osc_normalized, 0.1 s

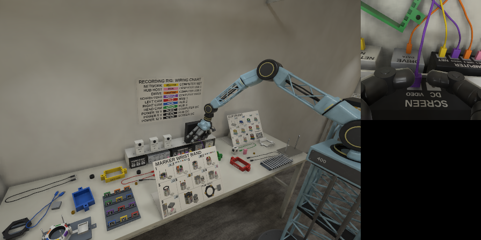R 328 -795 950, 12 -13 -98, 99 12 11, 14, tips 0 -20 158, 30 124 157, 0 18 160, -30 125 156. Base. Camera 1077 231 1636, -43 -81 -39, -89 45 5

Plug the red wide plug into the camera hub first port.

[0.084, 0.057, 0.106, 0.010, -0.004, -0.047, 0.80, 0.000, 0.000, 0.000, 0.000, 0.000, 0.000, 0.000, 0.000, 0.000, 0.000, 0.000, 0.000, 0.000, 0.000, 0.000]
